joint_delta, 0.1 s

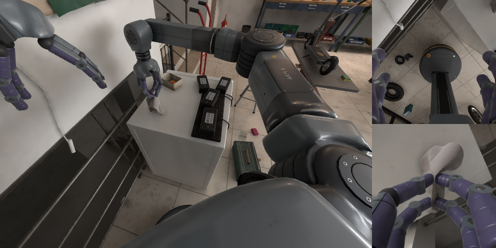R joints 97 35 -97 69 -84 90 111, 708 -153 986, 0 -1 -100, -21 98 0, 0, tips 22 -8 177, 22 11 177, -22 7 176, -22 -11 176. L joints -26 147 44 96 -42 87 -51, 525 104 1216, 0 0 -100, 0 -100 0, 151, tips 22 88 176, 22 -88 176, -22 -88 176, -22 88 176. Torso joints 607. Head -28 50. Camera 118 -36 1424, 56 -30 -77, -47 -88 0

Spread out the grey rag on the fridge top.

R504502502500501505488500t500519491i500474487m500476487r500524488
